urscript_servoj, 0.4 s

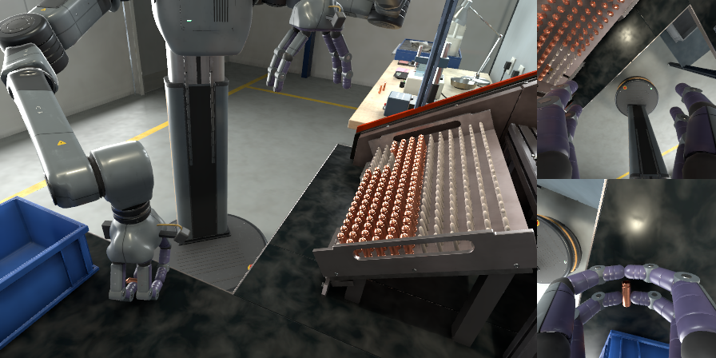R joints 61 37 -73 56 -108 75 -139, 716 -254 6, 1 2 -100, 92 -40 0, 0, tips 22 -10 155, 22 6 156, -22 14 155, -22 -15 155. L joints 78 54 -65 109 -92 106 -36, 513 153 340, 0 0 -100, 0 -100 0, 151, tips 22 88 176, 22 -88 176, -22 -88 176, -22 88 176. Torso joints 760. Camera 1220 -228 546, -79 33 -51, 35 93 7
servoj([1.0570, 0.6431, -1.2696, 0.9739, -1.8764, 1.3130, -2.4278]) # right
rq_move(255) # right
set_thumb([0.022, -0.010, 0.155]) # right
set_index([0.022, 0.006, 0.156]) # right
set_middle([-0.022, 0.014, 0.155]) # right
set_ring([-0.022, -0.015, 0.155]) # right
servoj([1.3662, 0.9418, -1.1428, 1.9048, -1.6010, 1.8569, -0.6361]) # left
rq_move(0) # left
set_thumb([0.022, 0.088, 0.176]) # left
set_index([0.022, -0.088, 0.176]) # left
set_middle([-0.022, -0.088, 0.176]) # left
set_ring([-0.022, 0.088, 0.176]) # left
set_torso([0.760])

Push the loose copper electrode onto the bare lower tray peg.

servoj([1.0849, 0.5587, -1.2811, 0.8736, -1.8722, 1.3120, -2.6432]) # right
set_thumb([0.022, -0.009, 0.155]) # right
set_index([0.022, 0.004, 0.154]) # right
set_middle([-0.022, 0.013, 0.155]) # right
set_ring([-0.022, -0.014, 0.155]) # right
